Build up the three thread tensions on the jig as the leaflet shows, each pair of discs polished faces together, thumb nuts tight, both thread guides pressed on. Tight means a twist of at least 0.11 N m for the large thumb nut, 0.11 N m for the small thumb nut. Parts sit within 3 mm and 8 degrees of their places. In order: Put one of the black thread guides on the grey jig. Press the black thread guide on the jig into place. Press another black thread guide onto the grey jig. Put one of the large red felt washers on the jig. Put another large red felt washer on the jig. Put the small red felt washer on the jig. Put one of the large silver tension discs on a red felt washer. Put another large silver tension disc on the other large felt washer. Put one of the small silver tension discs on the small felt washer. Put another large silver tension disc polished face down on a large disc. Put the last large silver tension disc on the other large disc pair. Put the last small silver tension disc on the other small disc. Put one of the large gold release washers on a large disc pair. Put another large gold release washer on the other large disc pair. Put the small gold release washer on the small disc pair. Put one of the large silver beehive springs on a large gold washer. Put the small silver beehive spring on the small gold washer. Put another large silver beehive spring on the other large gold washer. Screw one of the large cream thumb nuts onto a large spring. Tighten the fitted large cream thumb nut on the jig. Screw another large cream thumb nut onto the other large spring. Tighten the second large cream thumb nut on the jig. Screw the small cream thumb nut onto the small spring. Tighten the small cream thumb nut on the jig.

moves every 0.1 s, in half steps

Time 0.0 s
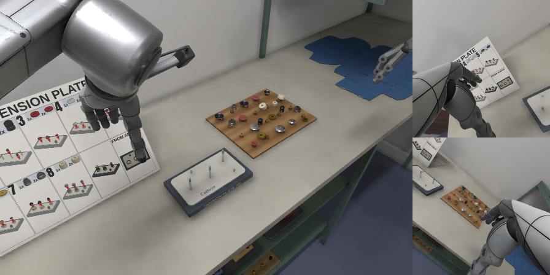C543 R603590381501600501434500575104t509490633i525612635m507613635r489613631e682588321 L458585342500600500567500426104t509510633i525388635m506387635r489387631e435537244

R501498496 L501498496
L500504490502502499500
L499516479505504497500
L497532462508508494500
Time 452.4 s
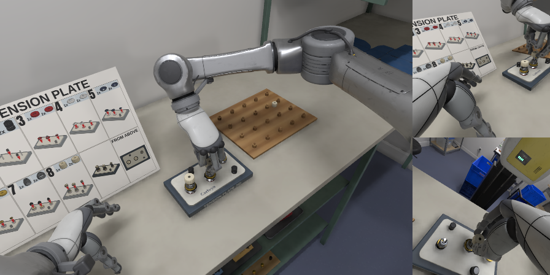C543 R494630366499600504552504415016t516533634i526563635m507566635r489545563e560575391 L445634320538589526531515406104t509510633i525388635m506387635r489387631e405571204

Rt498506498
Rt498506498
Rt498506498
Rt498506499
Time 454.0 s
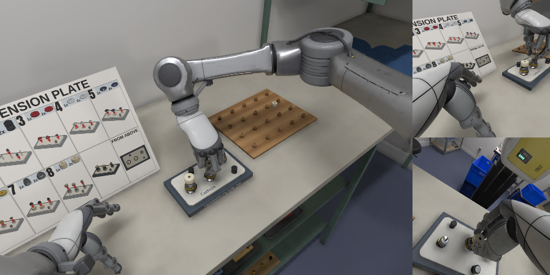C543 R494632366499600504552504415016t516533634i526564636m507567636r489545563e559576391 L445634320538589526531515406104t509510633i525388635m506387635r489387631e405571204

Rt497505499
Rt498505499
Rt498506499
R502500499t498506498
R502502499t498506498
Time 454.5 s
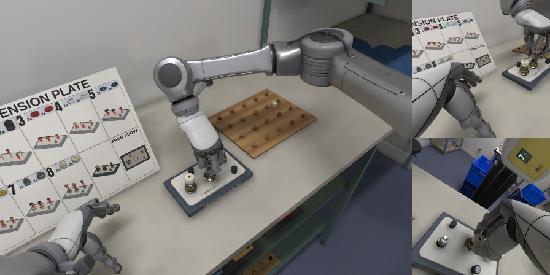C543 R494632366499600504552504415016t516533634i526564636m507566635r489545563e559576391 L445634320538589526531515406104t509510633i525388635m506387635r489387631e405571204

R502504499t498505498
Rt498505499i500498499
Rt497506499
R500502500t497507498
Rt498506499
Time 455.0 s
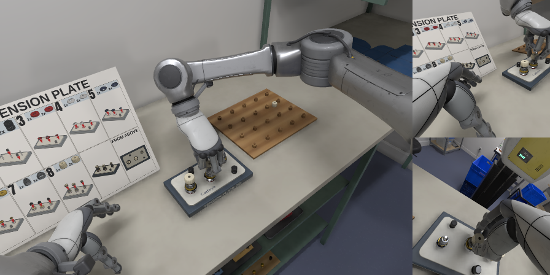C543 R494633366499600504552504415015t516533634i526564635m507566635r489545563e559576391 L445634320537589526531515406104t509510633i525388635m506387635r489387631e405571204

R502502500t497506498
Rt497506498
Rt497508498i499497499m499495498r500501499
Rt497508498r500501498
Rt497508498
Rt497508498e496494499
Rt497508498e492468500
Rt497508498e490442500
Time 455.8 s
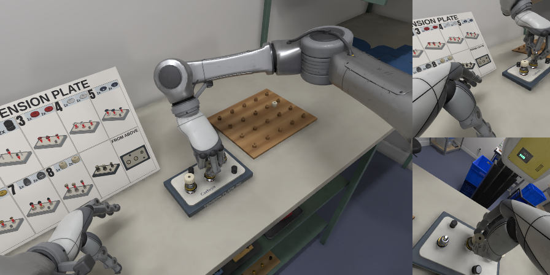C543 R494633366499600504552504415015t516533634i526564635m506565635r489546561e559573391 L445634320537589526531515406104t509510633i525388635m506387635r489387631e405571204

Rt497508498r500501499e486432497 Le497500503
Rt497508498e483428492
R502500499t497507498e480434489
Rt497508498e477432484
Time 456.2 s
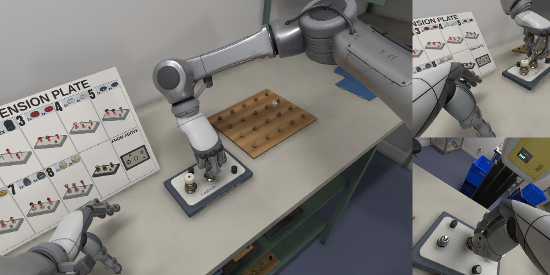C543 R494633366499600505552504415015t516533634i526564635m506565635r489547560e557559390 L445634320538589526531515406104t509510633i525388635m506387635r489387631e405571204

Rt497508498e474432481
Rt497508498e471436477
Rt497508498e469440474
Rt497508498e468444472
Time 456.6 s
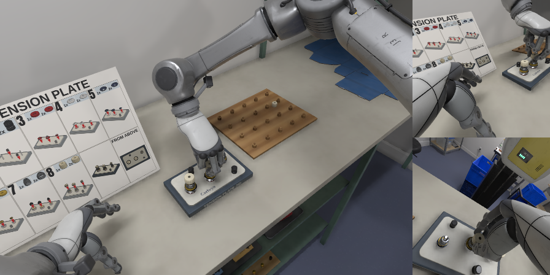C543 R494633366499600504552504415015t516533634i526564635m506565634r489547560e552544385 L445634320538589526531515406104t509510633i525388635m506387635r489387631e405572204

R502500500500506502500t497508498
R502500500500514502500t497508498
R504500501500526500500t497508498
R504500499500534500500t497508498
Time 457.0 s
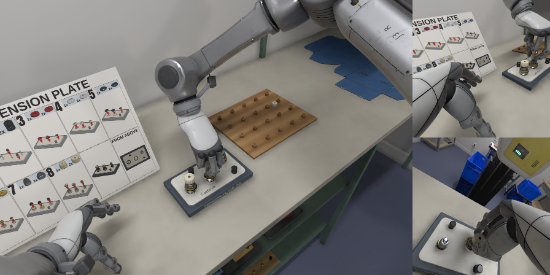C543 R494633366499600504544504410015t516533634i526564635m506565635r489547560e552540384 L445634320538589526531515406104t509510633i525388635m506387635r489387631e405571204

R502500499500538500500t496508498
R502500500500538500500t497508498
R502500500500538502500t497508498
R504500501500538502500t497508498
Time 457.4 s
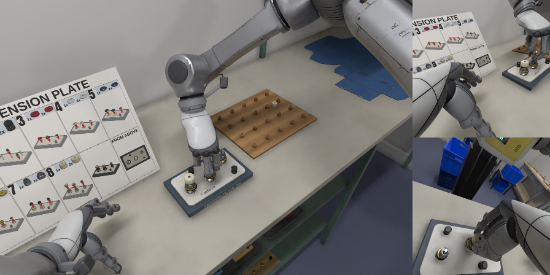C543 R494633366501600505518505402015t516533634i526564635m506565635r489547560e558540386 L445634320538589526531515406104t509510633i525388635m506387635r489387631e405571204

R502500500498538501500t496508498m501496499e525500506
R501500502498538500500t496508498
R502500500500538500500t496508498
R504500501500538502500t496508498
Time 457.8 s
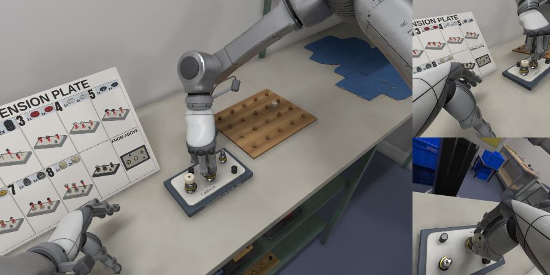C543 R493633367502600504494504400015t516533634i526564635m507565635r489547560e563539387 L445634320537589526531515406104t509510633i525388635m506387635r489387631e405572204

R504502501500538502500t496508498
R503500503500538500500t496508498
R504500501500538500500t496508498
R504500501500538500500t496507498i499496499
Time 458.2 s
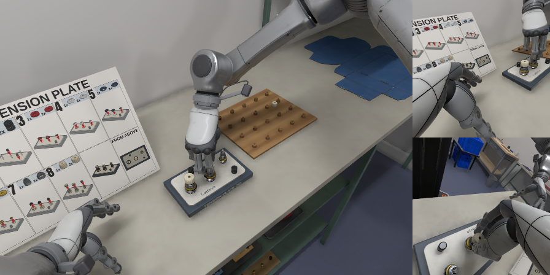C543 R493633367503600503464504407015t516534634i526564635m507566635r489547560e570537388 L445634320538589526531515406104t509510633i525388635m506387635r489387631e405572204

R504500501500538502500t496507498
R504500501500538502500t496507498e531506507
R504500499502538500500t496507498
R504500499500538500500t496507498
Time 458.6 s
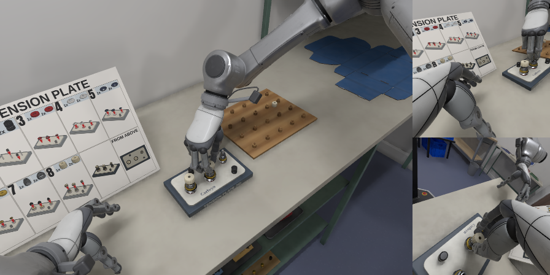C543 R493633367504600502440504420015t516534634i526564635m507566635r489547560e576536389 L445634320538589526531515406104t509510633i525388635m506387635r489387631e405571204

R504500499500538500500t496507498
R504500499500538502500t496508498
R504500499500536500500t496507498
R504500499500536500500t496508498
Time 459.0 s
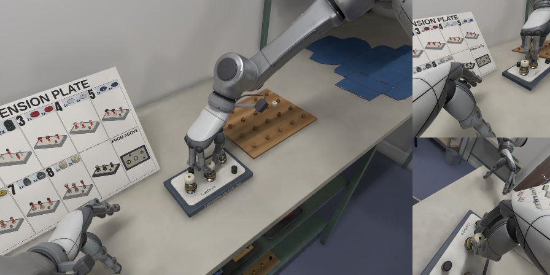C543 R493633367504600501421504439015t516534634i526564635m507566635r489547560e580534388 L445634320538589526531515406104t509510633i525388635m506387635r489387631e405571204

R504502499502538500500t496507498
R504500499502538500500t496507498
R504500499500538500500t496507498
R504500499500538500500t496507498
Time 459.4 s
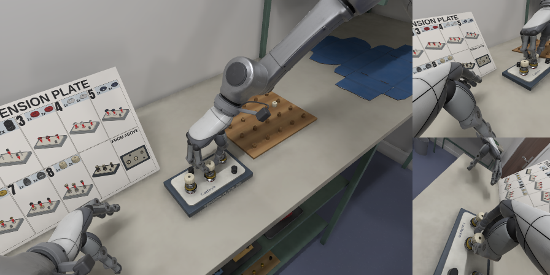C543 R493633367504600500407504463015t516533634i526564635m507566635r489547560e581529386 L445634320538589526531515406104t509510633i525388635m506387635r489387631e405571204

R504500499500538500500t496507498
R504500499500538500500t496507498
R504500499500538500500t496507498
R500498498500536502500t496507498e484480488
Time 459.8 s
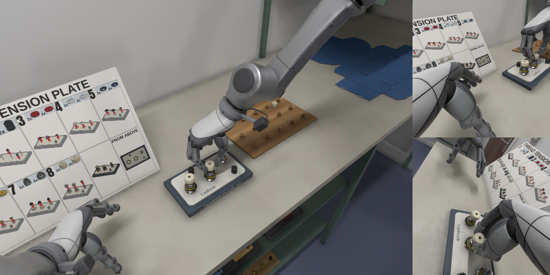C543 R494633367504600499401504486015t516534634i526565636m507566635r489547560e579523383 L445634320538589526531515406104t509510633i525388635m506387635r489387631e405571204

R502500499502536500500t496507498e489488493
R504500499502538499500t497508498
R506500499502538499500t497509498e490496498
R504500499502538500500t496507498e494504501
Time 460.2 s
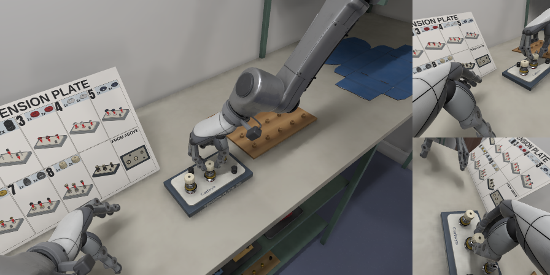C543 R494633367503600498401504517015t516533634i526564636m507566635r489547560e578520382 L445634320538589526531515406104t509510633i525388635m506387635r489387631e405571204

R504500499500538500500t496507498e493510504
R502500499500538500500t496507498e492512506
R502500499500538500500t496507498e492518508
R504500499502538500500t497507498e492520508
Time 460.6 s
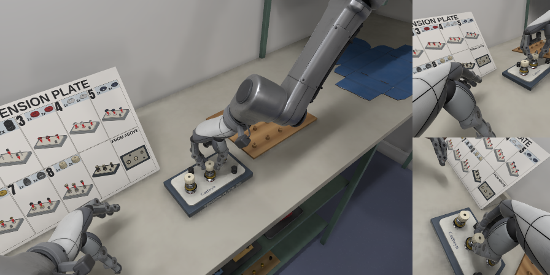C543 R494633367503600497410504543015t516533634i526564636m507566635r489547560e577522383 L445634320538589526531515406104t509510633i525388635m506387635r489387631e405571204

R504500499502536500500t497507498e489522510
R504502499500538500500t497507498e487524511
R504500499500538500500t497507498e485526511
R504500499500538500500t497507498e483528510
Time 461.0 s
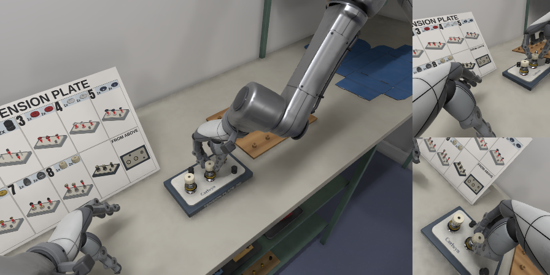C543 R494633367501600496425504566015t516534634i526565636m507566635r489547560e576527385 L445634320538589526531515406104t509510633i525388635m506387635r489387631e405571204

R504502499500538498500t497507498e479528509
R504500501500538498500t497507498
R504500499500536500500t497507498
R504502499502536500500t497507498
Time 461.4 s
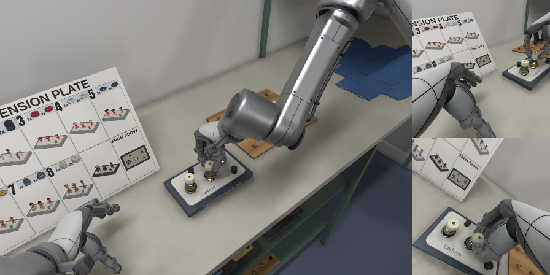C543 R494633367501600496445504584015t516533634i527565636m507565635r489547560e572530386 L445634320538589526531515406104t509510633i525388635m506387635r489387631e405571204

R504502499500538500500t497507498
R502500499500538500500t497507498
R502500499500538500500t497507498
R502500500500538498500t497507498e456494486
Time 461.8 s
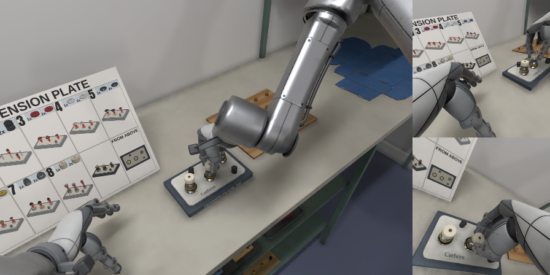C543 R494633367499600496470504595015t516533634i527565636m507565635r489547560e564530385 L445634320538589526531515406104t509510633i525388635m506387635r489387631e405571204

R502500500500532498500t497507498
R502500499500524500500t497508498
R504500499500516500500t497508498m499497499
Rt497508498
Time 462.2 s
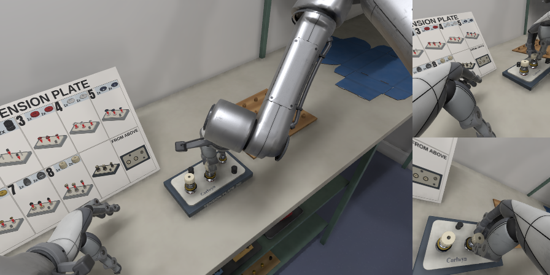C543 R494633367499600496488504599015t516533634i526564635m507565635r489547560e559529383 L445634320538589526531515406104t509510633i525388635m506387635r489387631e405571204

R502500500t497508498
Rt497508498
Rt497507498
Rt499503499i500498499m500499499
Rt500499500i500501500m500501500
hold
Ri500501500m500501500
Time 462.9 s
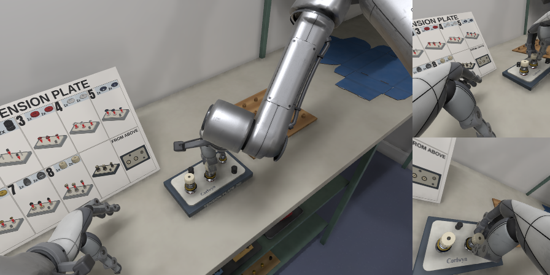C543 R494634367499600496489504599018t515531634i527566635m506566635r489547560e559529382 L445634320538589526531515406104t509510633i525388635m506387635r489387631e405571204

Rt500499500i500501500m500502500
Rt500498500i500502500m500503500
Rt499494500i500507500m500507500r500499502
Rt499493500i499510500m500509500r500498505
Rt499495500r500499505
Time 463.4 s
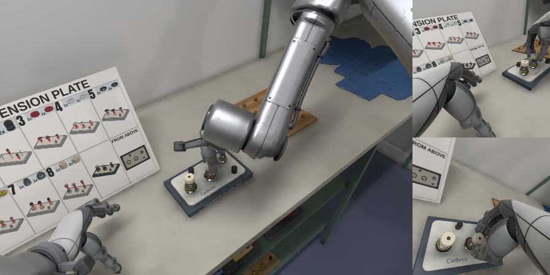C543 R494634367499600496489504599032t514525634i526574635m506574635r489545563e559529382 L445634320538589526531515406104t509510633i525388635m506387635r489387631e405571204

Rt500499500r500499506
Rr500499505
Rr500499505
R500498498504494499500r500499504
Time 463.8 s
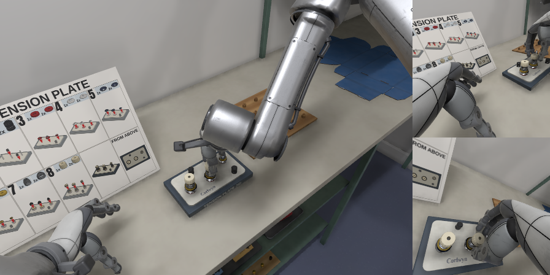C543 R494634367499600496488504599035t514525634i526576635m506576635r489544570e559529382 L445634320538589526531515406104t509510633i525388635m506387635r489387631e405571204

R499496496509486498500r500499502
R499496496509474498500
R500496498504462499500e523500507
R504498501500444500500
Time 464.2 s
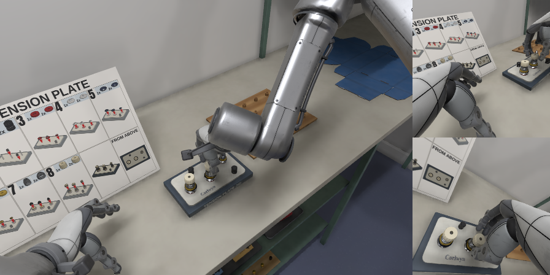C543 R494633367501600501471499596035t514525634i526576635m506576635r489544571e560529383 L445634320538589526531515406104t509510633i525388635m506387635r489387631e405571204

R504498499498426500500e576510524
R506500499500414500500e589512523
R504500501500412502500e599526525
R504498501498412501500
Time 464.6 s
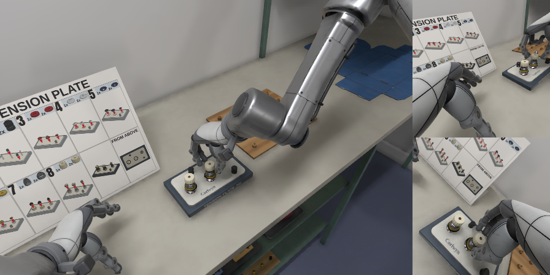C543 R494633367502600502419500559035t514525634i526576635m506576635r489544571e576532387 L445634320538589526531515406104t509510633i525388635m506387635r489387631e405572204

R502498500498412501500
R502498500498412501500
R502498500498412501500
R502496500497412503500
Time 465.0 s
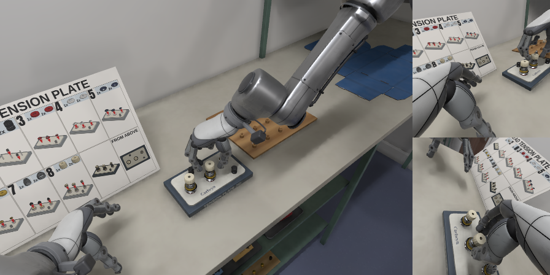C543 R494633367501600502400501500035t514525634i526576635m506576635r489544571e587531387 L445634320537589526531515406104t509510633i525388635m506387635r489387631e405572204

R500496500497412503500
R500496500498412501500e437458479
R498496500500412500500
R500498500500412498500e433500495
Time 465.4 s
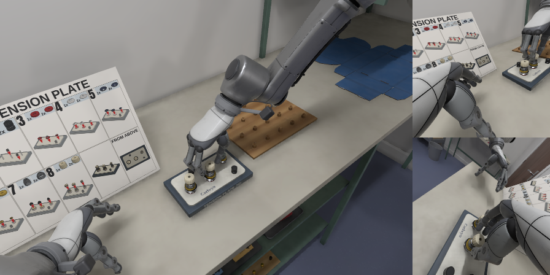C543 R493633366498600502419500441035t514525634i526576635m506576635r489544571e578524384 L445634320537589526531515406104t509510633i525388635m506387635r489387631e405571204

R502498499499414498500e449532508
R504500501499412498500e457554518
R504500501499412498500e456566520
R502500500499412498500e455574518
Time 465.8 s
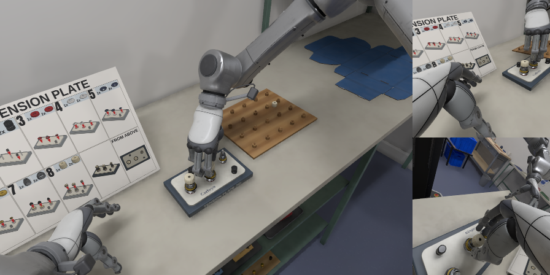C543 R494633366498600501469500405035t514525634i526576635m506576635r489544571e570532386 L445634320537589526531515406104t509510633i525388635m506387635r489387631e405571204

R502500499499412498500e448574512
R500498500500414498500
R500498498500414498500
R501498496500412498500
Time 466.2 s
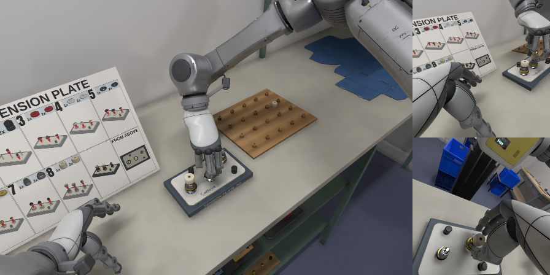C543 R494633366498600499530500405035t514525634i526576635m506576635r489544571e559541387 L445634320537589526531515406104t509510633i525388635m506387635r489387631e405572204

R501498496501412496500
R500496498502426499500
R500498498502446499500
R502498499500468498500
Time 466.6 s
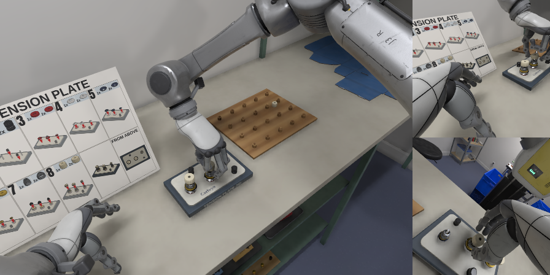C543 R494633366499600499571500429035t514525634i526576635m506576635r489544571e548542383 L445634320538589526531515406104t509510633i525388635m506387635r489387631e405572204

R502498500500486498500
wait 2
Rt500501500i500499500
Rt501504500i500496500m500497500
Rt501505500i500495500m500496500
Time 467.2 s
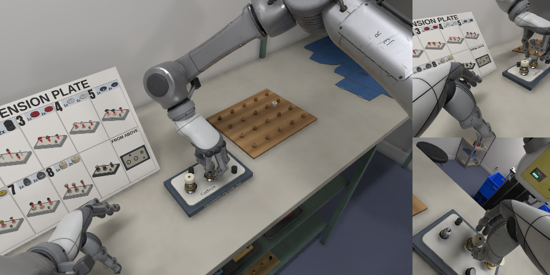C543 R494633366499600499573500431033t515526634i526575635m506576635r489544571e546542382 L445634320538589526531515406104t509510633i525388635m506387635r489387631e405572204

R502500499t501505500i500495500
Rt501504500i500495500m500496500
Rt501504500i500495500m500496500
R502498499t500499500i500495500m500496500
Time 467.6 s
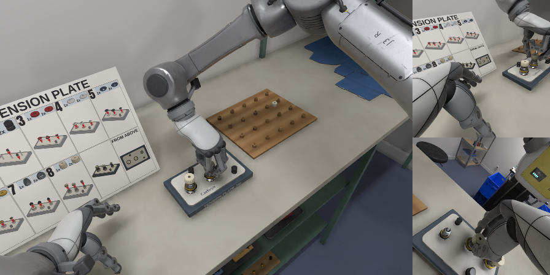C543 R494633366499600499573500431022t515531634i526569636m506570635r489544571e546542382 L445634320538589526531515406104t509510633i525388635m506387635r489387631e405572204

Ri500494500m501496501
Ri500499500m501496501
Rm500495500
Rm500494499
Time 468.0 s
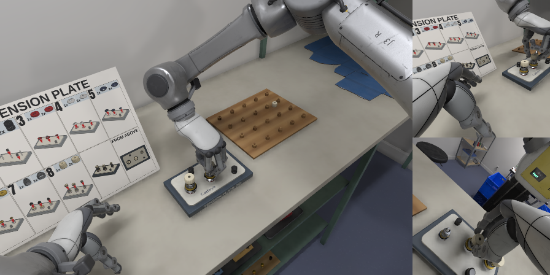C543 R494633366499600499573500431021t515530634i526567636m507566636r489544571e546542382 L445634320538589526531515406104t509510633i525388635m506387635r489387631e405572204

R502498500500508500500t500501500i500497499m500499499
R502498500500522500500t500505499i499495499m500497499r500500499
R504500501500536500500t501508498i499494498m499496498r500500497
R504500499500548502500t501508498
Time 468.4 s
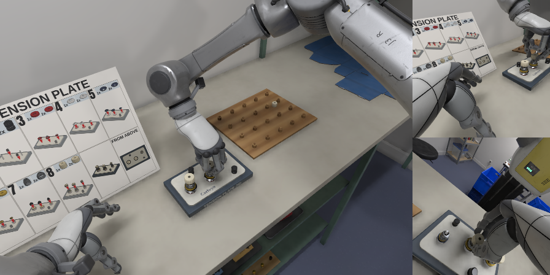C543 R494633366500600499563500422018t515531634i526566636m507565636r489544570e548543383 L445634320538589526531515406104t509510633i525388635m506387635r489387631e405572204

R504498501500554502500t500508498i499495498r500500497e535502517
R504498501500556502500t500508498i499495499r500500497
R504498501500556500500t500508498r500500497
R504498501500556500500t500508499r500501497
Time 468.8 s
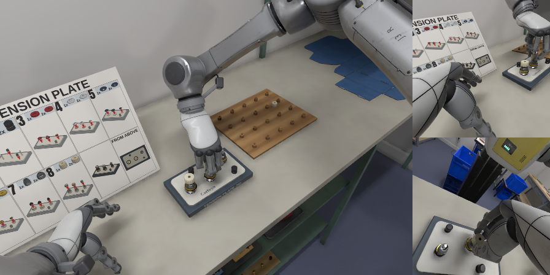C543 R494633366499600500528500404017t515531634i526566636m506564635r489544566e557542387 L445634320538589526531515406104t509510633i525388635m506387635r489387631e405571204

R504498501500556502500t500508498r500501497
R506498501500556502500t500508498r500501497
R506498501500556502500t500508498r500501497
R506496501500556502500t500508498
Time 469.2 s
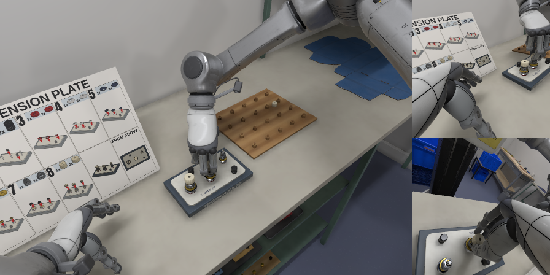C543 R494633366499600501489501401017t515532634i526566636m506564635r489545562e567541389 L445634320538589526531515406104t509510633i525388635m506387635r489387631e405571204

R504498499500556502500t500508498r500501498e544490504
R504498499500556502500t499507498r500501499
R506498501500556502500t499508498r500501499
R506498501500556502500t499508498
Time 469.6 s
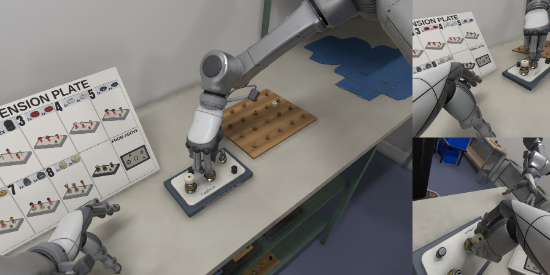C543 R493633367499600501451500413017t515532634i526566636m506564635r489546560e576538390 L445634320538589526531515406104t509510633i525388635m506387635r489387631e405572204

R506498499500554500500t499507498
R505498497500554500500t499507498i499494498
R505498497500556502500t499507498
R505496497500556502500t499507498
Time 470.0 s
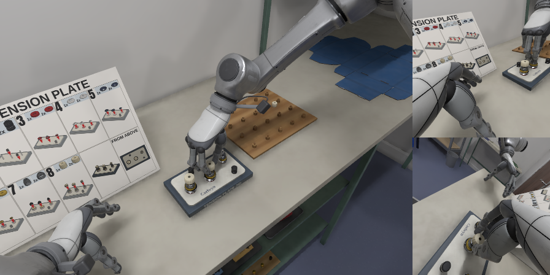C543 R493633367499600501421500439017t515531634i526566636m506564635r489546560e583535389 L445634320538589526531515406104t509510633i525388635m506387635r489387631e405572204

R504496499500556500500t499508498
R504498499500556500500t499507498
R505498497500556500500t498507498
R505498497500556500500t498507498
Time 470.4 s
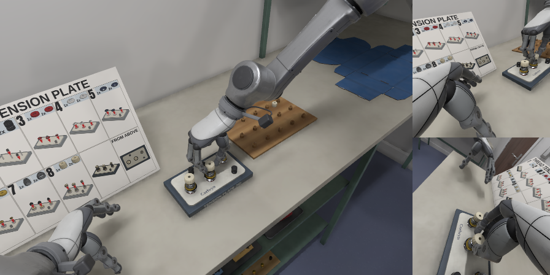C543 R493633367500600500403500474017t515532634i526566636m506565635r489546560e583528386 L445634320538589526531515406104t509510633i525388635m506387635r489387631e405572204

R503498497502556500500t498507498
R503496497502554500500t498507498e471470485
R503498497502554500500t498507498
R505498497502556500500t498508498e475490492
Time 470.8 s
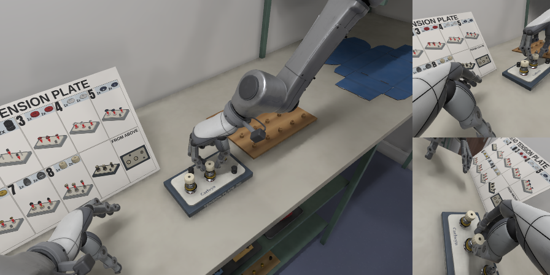C543 R493633367500600500401500513017t515531634i526566636m506564635r489546560e579521383 L445634320538589526531515406104t509510633i525388635m506387635r489387631e405571204

R505498497502556500500t498508498e478500497
R503498497500556498500t498508498e479512503
R503498497500556498500t498508498e476518507
R503498497502556500500t498508498e475526510
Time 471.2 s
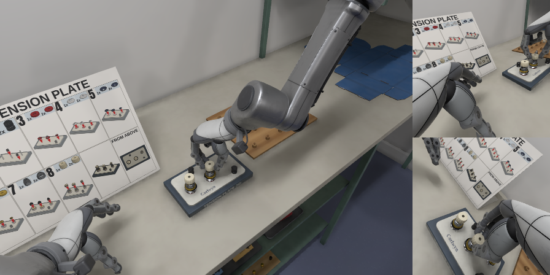C543 R493633367500600500414500551017t515531634i526566636m506564635r489546560e575523383 L445634320537589526531515406104t509510633i525388635m506387635r489387631e405571204

R503498495502554500500t498508498e471532512
R503498495502554499500t497508498m501497499e469536511
R501498496500556498500t497507498
R501498494500556500500t497507498
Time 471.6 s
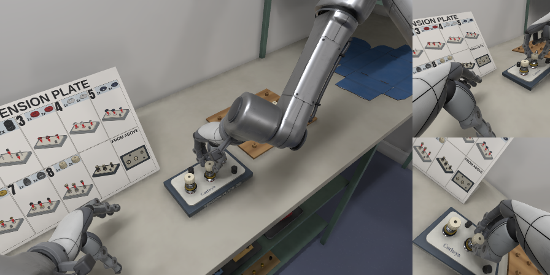C543 R494633368501600500441500581017t515531634i526566636m507564635r489546560e570529385 L445634320537589526531515406104t509510633i525388635m506387635r489387631e405572204

R501496494502556500500t497507498e446512493
R501496494502554499500t497507498e450520496
R501498496500556498500t497507498
R501496496500556500500t497507498
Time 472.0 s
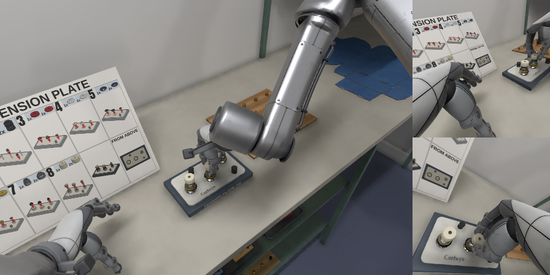C543 R494633367501600500472500596018t515531634i526566636m507565636r489546560e560531384 L445634320537589526531515406104t509510633i525388635m506387635r489387631e405571204

R501496496500556500500t497507498
R501496496500554498500t497507498
R499496496500546498500t497507498e453496481
R499496496500534500500t497507498
